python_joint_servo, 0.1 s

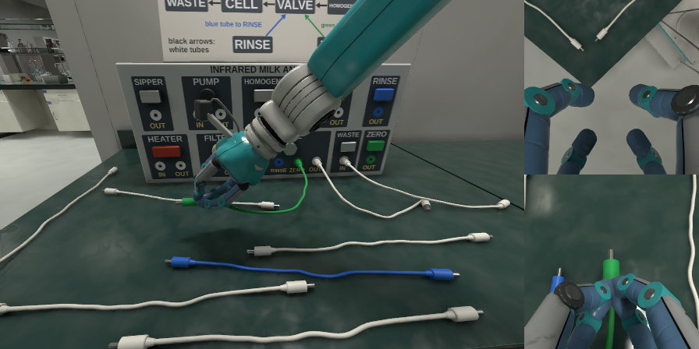R joints 105 22 -126 85 -140 -14 18, 477 67 83, 6 73 -68, 66 -55 -52, 0, tips 0 -4 122, 6 0 124, 0 9 123, -9 0 123. L joints 95 87 -61 125 -60 100 -26, 330 299 339, 0 0 -100, 0 -100 0, 40, tips 0 27 123, 27 0 123, 0 -27 123, -27 0 123. Torso joints 425. Base. Head -5 26. Camera 169 -7 268, 90 -7 -44, -8 -100 0
right.servo_j([1.824, 0.388, -2.196, 1.483, -2.447, -0.253, 0.318])
right.gripper.move(0.000)
right.move_thumb(0.000, -0.004, 0.122)
right.move_index(0.006, 0.000, 0.124)
right.move_middle(0.000, 0.009, 0.123)
right.move_ring(-0.009, 0.000, 0.123)
left.servo_j([1.660, 1.513, -1.057, 2.178, -1.055, 1.752, -0.461])
left.gripper.move(0.040)
left.move_thumb(0.000, 0.027, 0.123)
left.move_index(0.027, 0.000, 0.123)
left.move_middle(0.000, -0.027, 0.123)
left.move_ring(-0.027, 0.000, 0.123)
torso.move(0.425)
base.move(0.000, 0.000, 0.000)
head.move(-0.079, 0.451)

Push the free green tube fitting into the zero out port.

right.servo_j([1.838, 0.468, -2.162, 1.575, -2.421, -0.165, 0.303])
right.move_thumb(0.000, 0.015, 0.110)
right.move_index(-0.024, 0.000, 0.100)
right.move_middle(0.000, -0.017, 0.102)
right.move_ring(0.018, 0.000, 0.102)
left.servo_j([1.661, 1.512, -1.057, 2.178, -1.055, 1.752, -0.459])
left.gripper.move(0.041)
head.move(-0.081, 0.450)
